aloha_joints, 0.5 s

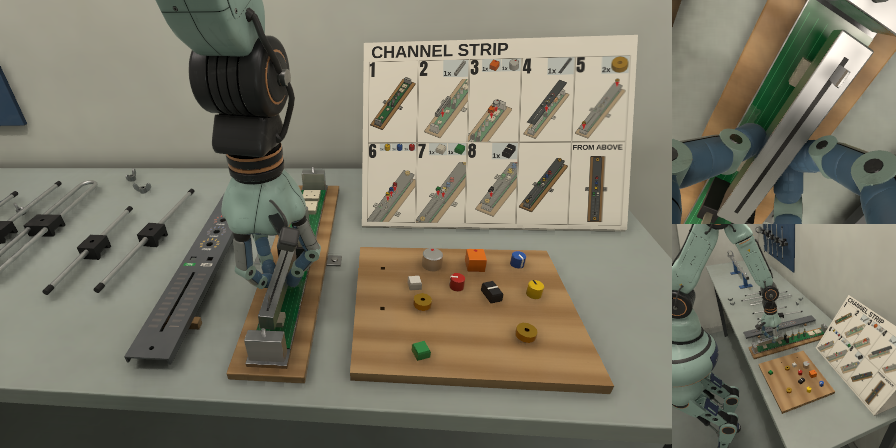R joints -3 21 130 -2 21 -102, 346 21 43, 0 0 -100, -29 96 0, 10, tips 0 -21 146, 4 7 144, -7 7 143. Torso joints 280. Base. Camera -8 -226 404, 76 34 -56, 38 -92 -5
[-0.061, 0.364, 2.276, -0.032, 0.372, -1.776, 0.07, 0.000, -0.021, 0.146, 0.004, 0.007, 0.144, -0.007, 0.007, 0.143, 0.280, 0.000, 0.000, 0.000]

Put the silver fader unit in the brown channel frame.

[-0.071, 0.380, 2.269, -0.075, 0.372, -1.739, 0.08, 0.000, 0.005, 0.132, -0.018, -0.011, 0.124, 0.014, -0.008, 0.126, 0.280, 0.000, 0.000, 0.000]
